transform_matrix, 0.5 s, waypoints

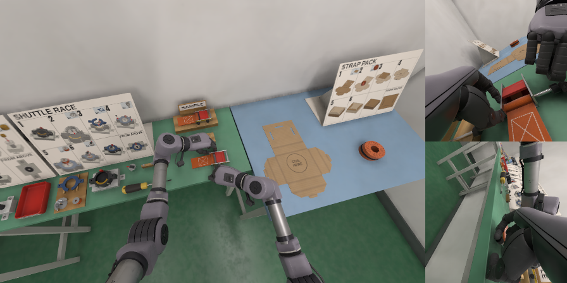R 428 -85 3, 57 3 -82, 18 97 16, 14, tips 15 26 108, 23 66 109, 5 43 74, -11 40 66, -27 38 59. L 535 -64 23, -2 -40 -92, -18 90 -39, 4, tips 14 -33 124, 22 -61 126, 5 -43 74, -11 -40 66, -27 -38 59. Base. Head -11 63. Camera 222 -12 741, 45 -9 -89, -19 -98 0
right matrix: -0.803 0.182 0.568 0.428 0.242 0.970 0.031 -0.085 -0.545 0.162 -0.823 0.003; gripper: 0.014; thumb: 0.015 0.026 0.108; index: 0.023 0.066 0.109; middle: 0.005 0.043 0.074; ring: -0.011 0.040 0.066; little: -0.027 0.038 0.059
left matrix: -0.984 -0.178 -0.025 0.535 -0.153 0.903 -0.401 -0.064 0.094 -0.391 -0.916 0.023; gripper: 0.004; thumb: 0.014 -0.033 0.124; index: 0.022 -0.061 0.126; middle: 0.005 -0.043 0.074; ring: -0.011 -0.040 0.066; little: -0.027 -0.038 0.059
base: 0.000 0.000 0.000
head: -0.189 1.099

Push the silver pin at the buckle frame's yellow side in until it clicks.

right matrix: -0.801 0.189 0.568 0.451 0.248 0.968 0.028 -0.085 -0.545 0.164 -0.822 0.004; index: 0.023 0.066 0.110
left matrix: -0.984 -0.177 -0.032 0.531 -0.149 0.904 -0.401 -0.065 0.100 -0.390 -0.915 0.021; thumb: 0.015 -0.033 0.124; index: 0.022 -0.059 0.126
